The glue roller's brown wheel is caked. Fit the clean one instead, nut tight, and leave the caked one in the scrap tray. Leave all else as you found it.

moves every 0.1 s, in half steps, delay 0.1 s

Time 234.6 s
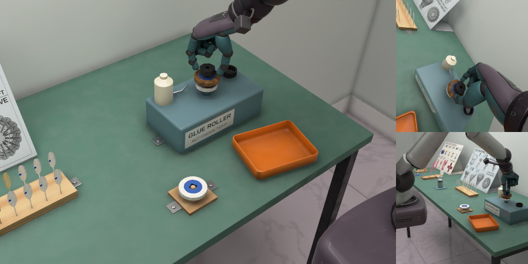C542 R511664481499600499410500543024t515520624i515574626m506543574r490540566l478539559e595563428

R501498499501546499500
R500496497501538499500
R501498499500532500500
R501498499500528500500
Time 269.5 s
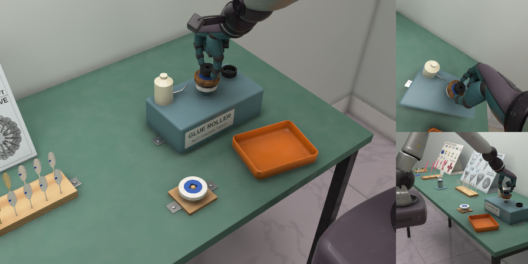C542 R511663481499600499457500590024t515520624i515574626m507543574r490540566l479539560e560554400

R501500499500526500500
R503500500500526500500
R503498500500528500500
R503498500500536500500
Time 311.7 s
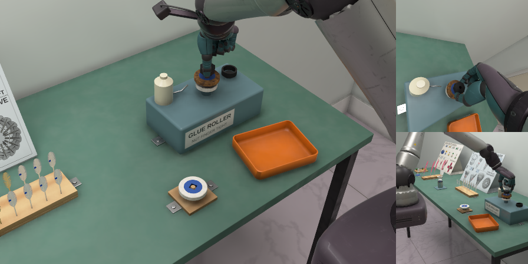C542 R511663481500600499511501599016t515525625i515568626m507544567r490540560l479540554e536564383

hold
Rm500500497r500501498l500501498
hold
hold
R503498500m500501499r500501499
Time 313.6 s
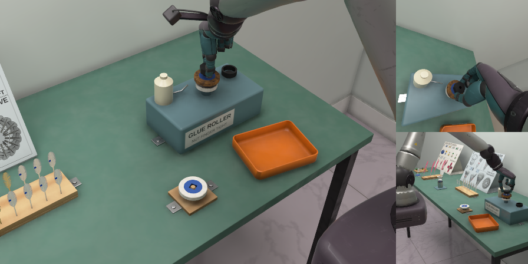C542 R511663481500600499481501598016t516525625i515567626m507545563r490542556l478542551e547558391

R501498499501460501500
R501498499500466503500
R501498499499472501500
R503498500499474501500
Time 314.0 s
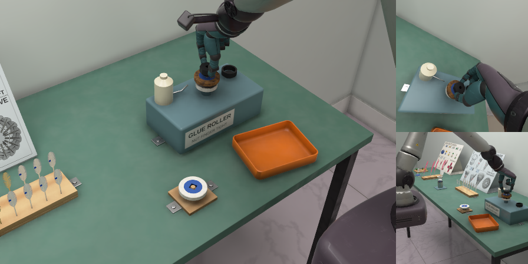C542 R511663481500600499460501592016t516525625i515567626m507545563r490542556l478542551e558554398

R503498500500474500500
R501498499500474500500
R501498499500474500500
R501498499499476501500
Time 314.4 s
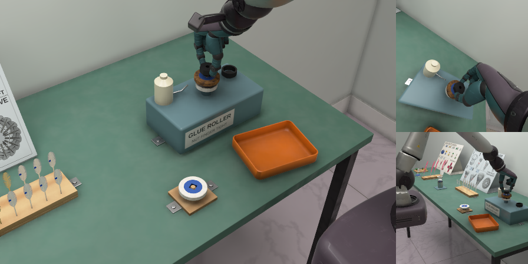C542 R511663481501600499446501584016t516525625i515567626m507545563r490542556l478542551e566553404

R503498500500476503500
R503500500500476503500
R501500499500474500500
R501500499500472500500
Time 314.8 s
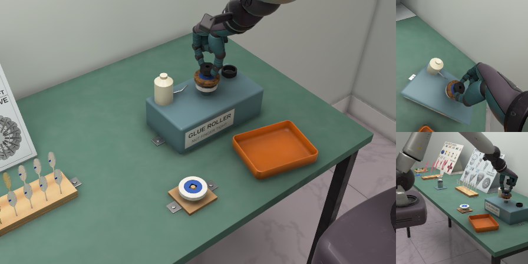C542 R511663481500600499434501576017t516525625i515567626m507545563r490542556l478542551e574554411

R501500499500468500500
R501500499499462501500
R501498499499458501500
R503498500499458501500
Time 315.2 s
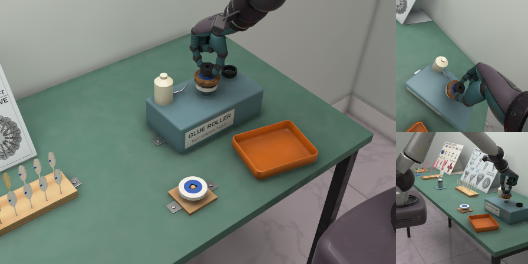C542 R511663481501600499420501560017t516525625i515567626m507545563r490542556l478542551e584557419

R501498499499458501500
R501500499499458501500
R501500499499454501500
R501500499500444500500
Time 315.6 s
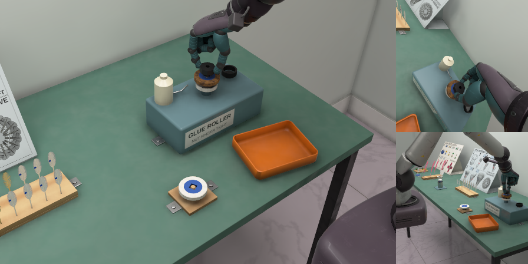C542 R511663481501600499407501537017t516525625i515567626m507545563r490542556l478542551e594562427

R501498499501434501500t499513497r500501499
R501498499499428501500
R501498499499428501500
R501498499499430501500
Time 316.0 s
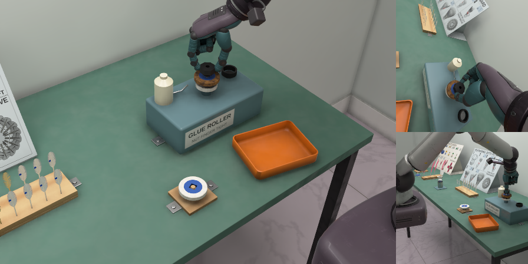C542 R511662481501600499400501497017t515525625i515567626m507545563r490543556l478542551e601573437

R501500499499432501500
R501498499499434501500
R501498499500434500500
R501498499500434500500
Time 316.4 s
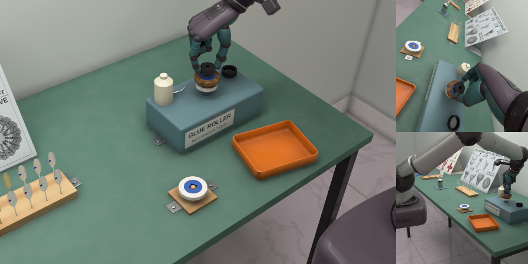C542 R511662481500600499409500458017t515525625i515567626m507545563r490543556l478542551e599583444

R501500499500432500500
R501500499500432500500
R501500499500432500500
R501498499500432500500
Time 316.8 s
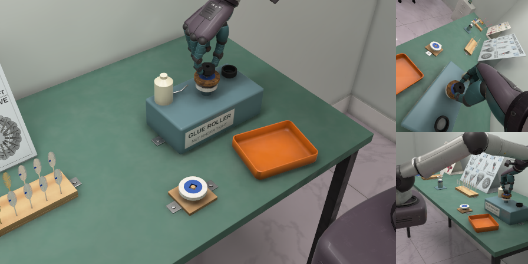C542 R511662481500600500434500425016t515525625i515567626m507545563r490543556l478542551e592592449

R501498499500430500500
R501500499500426500500
R501500499500422500500
R501498499500436500500
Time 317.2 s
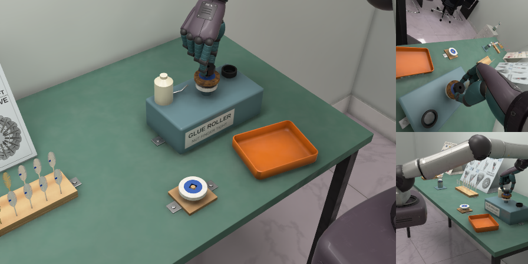C542 R511662481500600500472499404016t515525625i515567626m507545563r490543556l478542551e580599451

R501498499501462499500
hold
R501498499501496499500
hold
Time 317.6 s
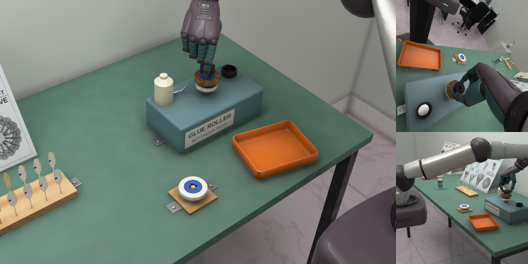C542 R511662481500600500489500401017t515525625i515567626m507545563r490543556l478542551e574601450

hold
hold
hold
R501496499
hold
R501494499
hold
R501494499
R501498499
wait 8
Rt501513497
hold
hold
R504498498
hold
hold
hold
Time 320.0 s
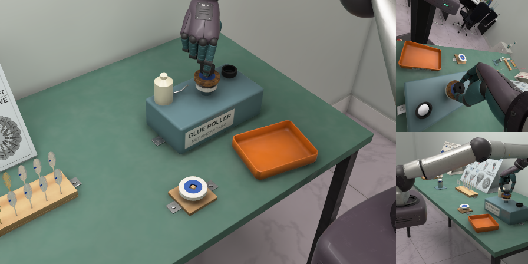C542 R511662481500600500489500401019t515523625i515569626m507545563r490543556l478542551e574600450

R501498499
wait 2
Rt501510497i502488497
Rt500504499i501495499
Rt500499500i500501500
Rt500497500i500503500
Rt500495500i500505500
Rt500495500i500506500m500499505r500499502l501498502
Rt500498500i500504500m500498507r500498506l501498505
Ri500501500m500498508r500499505l500499504
Rt500501500m499500506r500499503l500499503
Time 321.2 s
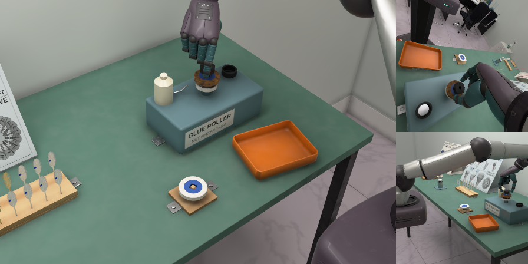C542 R511662481500600500489500401025t515519624i515574626m507543568r490541560l479540554e574601450

Rt500501500m499501504r500498503l500500502
Rm500501503r500498504
Rr500499503l500500502
Rm500500501r500500502
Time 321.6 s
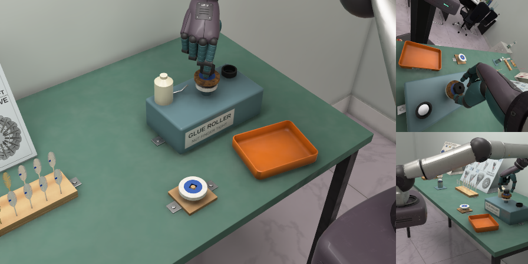C542 R511662481500600500489500401024t515520624i515574626m506543574r490539564l479540557e574601450

Rl500500502
Rr500501501
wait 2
R501500499500512500500
R503500500500536500500
R503498500500560500500
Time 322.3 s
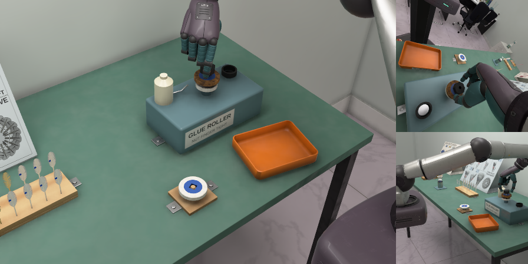C542 R511663481501600500486500401024t515520624i515574626m506543574r490540566l478539559e576600450

R506496500500572500500
R504496498500574500500
R504498498500572500500
R501498499501570501500
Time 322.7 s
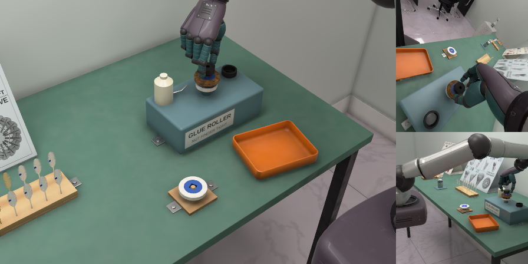C542 R511662481501600500447500415024t515520624i515574626m506543574r490540566l478539559e588593449

R501498499501570501500
R501498499501568501500
R501498499500568500500
R501498499500568500500
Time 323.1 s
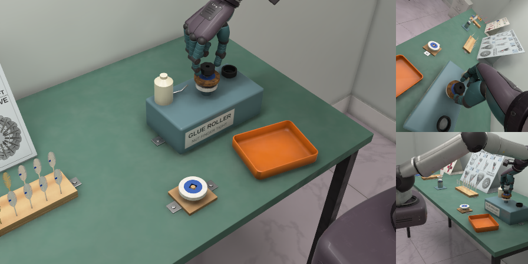C542 R511662481501600500417501444024t515520624i515574626m506543574r490540566l478539559e597584445

R501498499501568501500
R501498499501568501500
R501498499501568501500
R503498500500570500500
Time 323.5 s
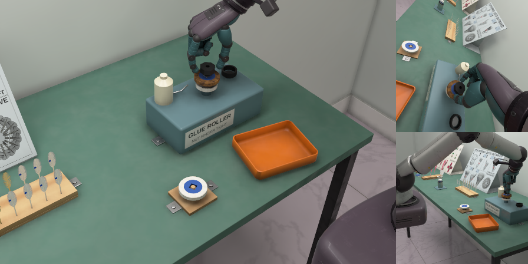C542 R511662481501600499402501482024t515520624i515574626m506543574r490540566l478539559e600575438

R503498500500572500500
R501498499501572501500
R500498497501566501500
R500498497503560500500
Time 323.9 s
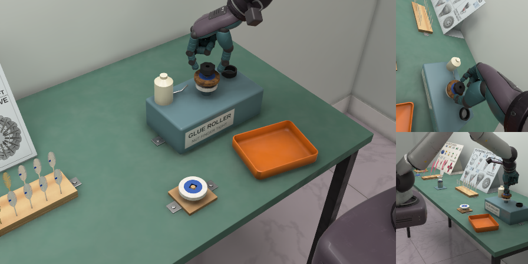C542 R511662481501600499403501525024t515520624i515574626m506543574r490540566l478539559e596564429

R501498499501556499500
R501498499501554499500
R501498499500546500500
R501498499500536500500
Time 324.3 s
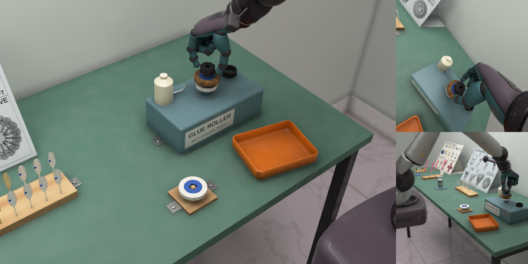C542 R511663481501600499417501556024t515520624i515574626m506543574r490540566l478539559e585557419

R501498499500530500500
R501498499501528499500
R501498499501528499500
R501498499501528499500
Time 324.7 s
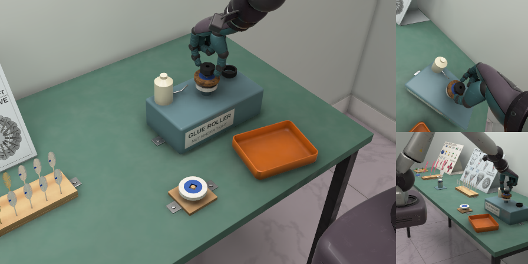C542 R511663481500600498429501571024t515520624i515574626m506543574r490540566l478539559e576554412

R501498499500528500500
R501498499500528500500
R503498500501528501500
R503498500501528499500
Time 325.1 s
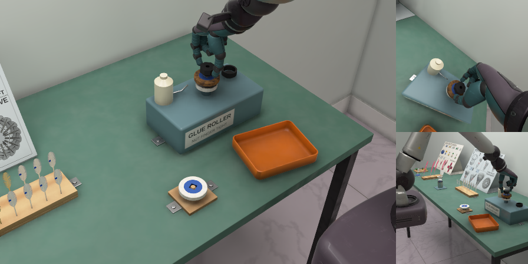C542 R511663481500600498443502582024t515520624i515574626m506543574r490540566l478539559e568553406

R503498500501528499500
R501498499501528499500
R501498499500528500500
R503498500500526500500
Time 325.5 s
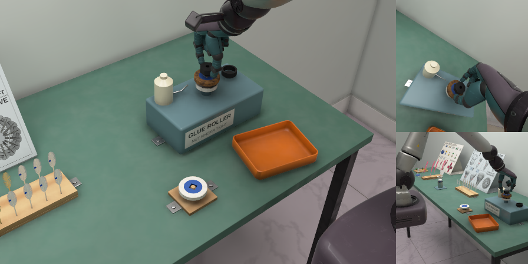C542 R511662481500600499457501590024t515520624i515574626m506543574r490540566l478539559e559554399

R503498500500526500500
R503498500500528500500
R501498499500534500500
R503500500501540499500
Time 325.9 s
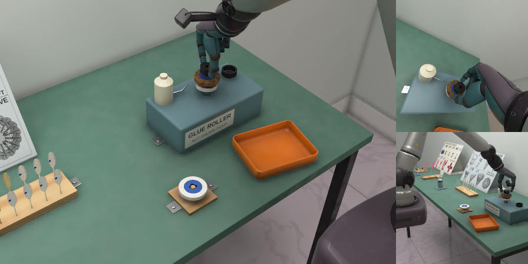C542 R511662481500600498473501596024t515520624i515574626m506543574r490540566l478539559e551556393

R503500500501546499500
R503498500501550499500
R503498500500548500500
R503498500500532500500
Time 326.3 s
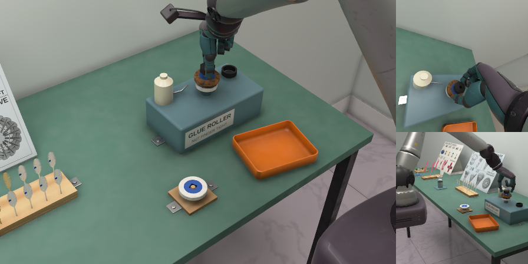C542 R511662481500600499500501600024t515520624i515574626m506543574r490540566l478539559e539562385

hold
hold
hold
hold
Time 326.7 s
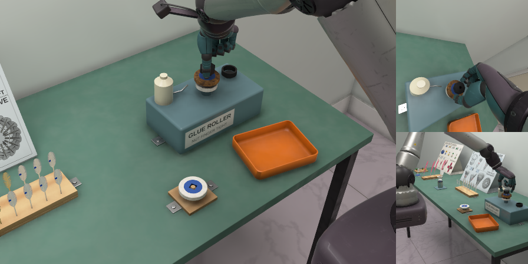C542 R511662481500600499511501599024t515520624i515574626m506543574r490540566l478539559e537564384

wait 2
Rt499505500i500493500
hold
Rt500505500i500492500
Rt500505500i500497499
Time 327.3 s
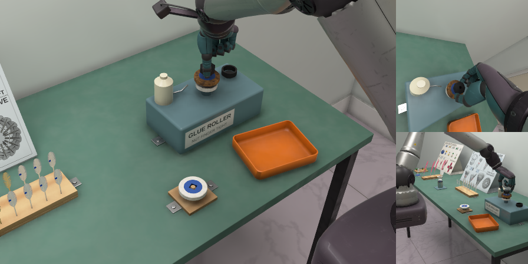C542 R511662481500600499510501599017t515524625i515569626m506543574r490540566l478539559e537564384

Rt501503499i501494498
Rt501508498i502489497m500500498r500500498l501500499
Rt501512497i502484496m500500497r500500497l501500497
Rt501513497m500500497
Rm500500497r500500497
Rm500500497r500500497l500500498
Rm500500497l500500498
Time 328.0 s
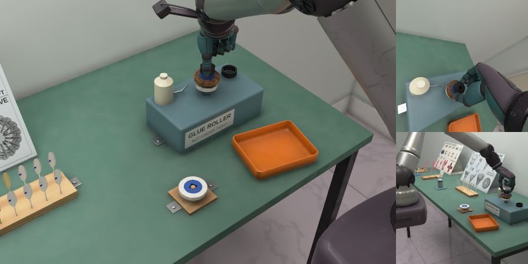C542 R511662481500600499511501599016t515525624i515568625m506544570r490540562l479540556e537564384

Rm500500497r500500497l500500498
Rm500500497l500501498
Rm500500497r500501497l500501498
hold
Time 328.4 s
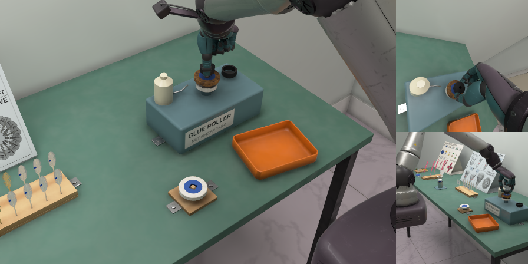C542 R511662481500600499510501599016t515525624i515568625m506544566r491540559l479540553e537564384

Rm500501497l500501498
Rr499501499
R503498500
hold
Rr500501499
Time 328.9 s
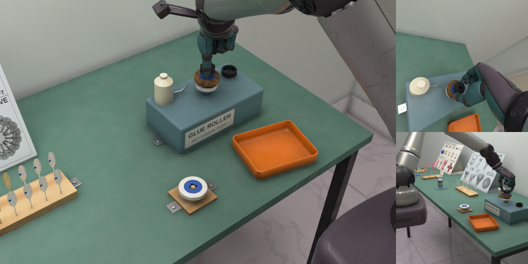C542 R511662481500600499510501599016t515525624i515568625m506545563r490542556l478541551e537564384

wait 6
R501498499500498500500
R501498499500484500500
R503498500500468500500
R503498500500458500500
R503498500501454501500
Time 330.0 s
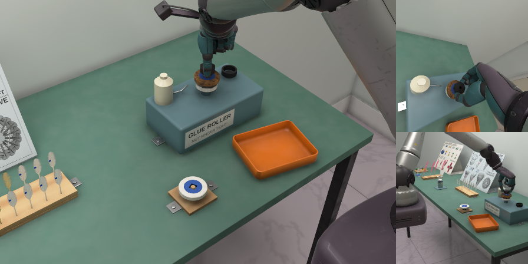C542 R511663481500600498499502600016t515525624i515568625m506545563r490542556l478541551e542560387

R501498499501454501500
R501498499499454501500
R501498499499458501500
R501498499499464501500
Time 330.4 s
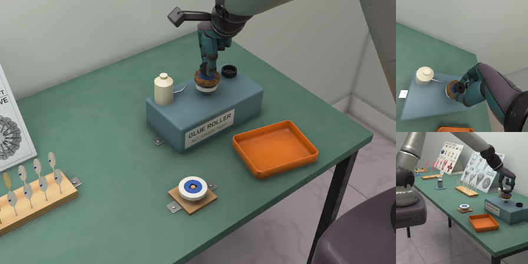C542 R511662481501600499475501597016t516525624i515567625m506545563r490542556l478541551e550556393

R501498499501470501500
R501498499501474501500
R501498499501474501500
R503498500499474501500
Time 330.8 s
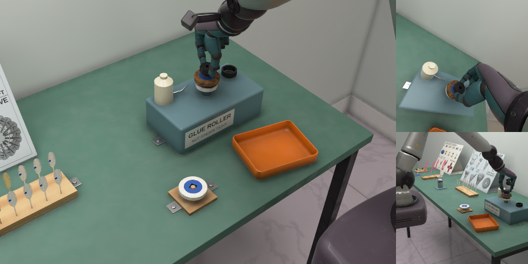C542 R511662481501600499455501589016t516525624i515567625m506545563r490542556l478541551e562554401

R503498500499474501500
R503498500499474501500
R501498499500474500500
R501498499500474500500
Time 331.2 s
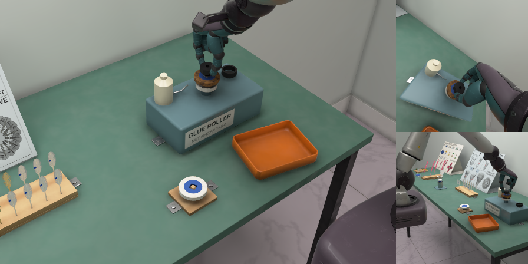C542 R511662481501600499441501581017t516525624i515567625m506545563r490542556l478541551e570554408

R501498499500474500500
R501498499499474501500
R501498499499468501500
R501498499499462501500
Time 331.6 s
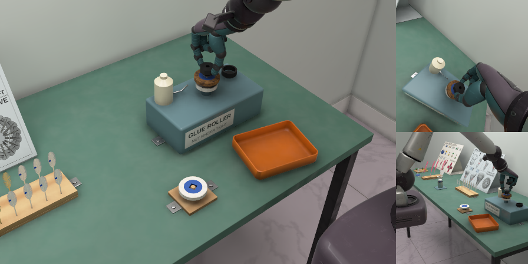C542 R511662481501600499429502571017t516525624i515567625m506545563r490542556l478541551e578555414

R501498499501458501500
R501498499500458503500
R501498499500458503500
R503498500499456501500
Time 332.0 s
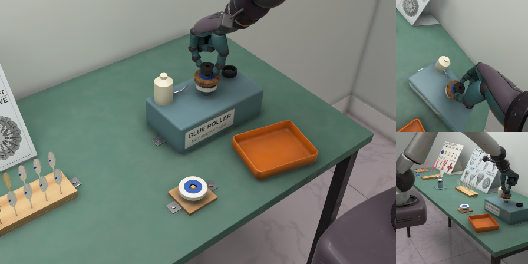C542 R511662481501600499414501551017t516525624i515567625m506545563r490542556l478541551e589559423

R503498500500452500500
R501498499500442500500
R501498499499434501500
R501500499499428501500
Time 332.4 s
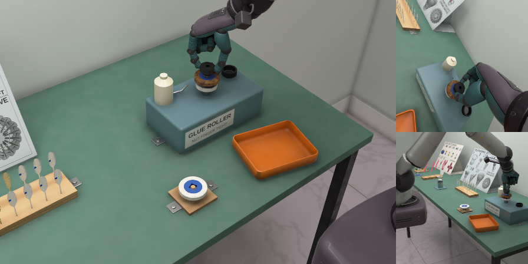C542 R511662481501600500403501522016t515525624i515567625m506545563r490542556l478541551e598567432

R503498500499426501500
R501498499500428500500
R501498499500430500500
R500500497500432500500t499512497r500501500
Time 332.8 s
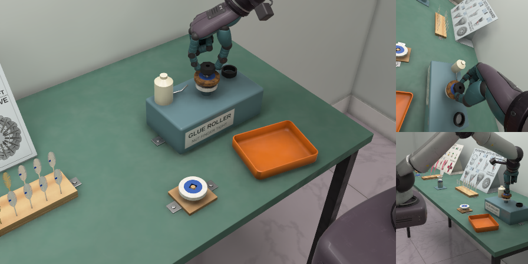C542 R511662481501600500402501479016t515525624i515567625m506545563r490542556l478541551e600578441

R501500499499434501500
R501498499499434501500
R501498499500434500500
R501498499500432500500
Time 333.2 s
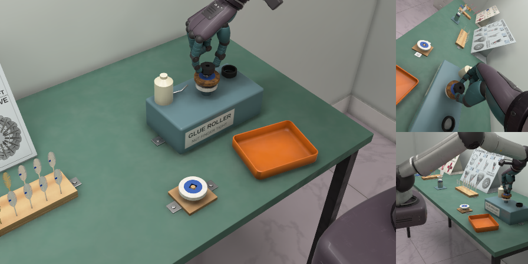C542 R511662481500600500419500442017t514524624i515567625m506545563r490543556l478541551e595587447

R501500499500432500500
R501500499499430499500
R501500499500428500500t502513497
R501498499501424499500
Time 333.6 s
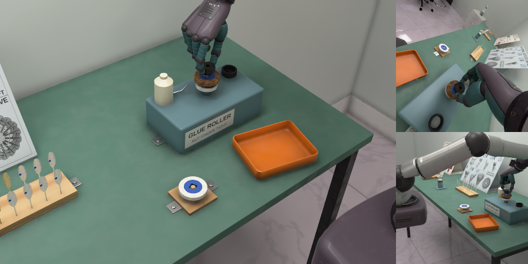C542 R511662481500600500449500414017t514524624i515567625m506545563r490543556l478541551e585595450

R501498499501424499500
R501498499501444499500
hold
R501498499500490500500
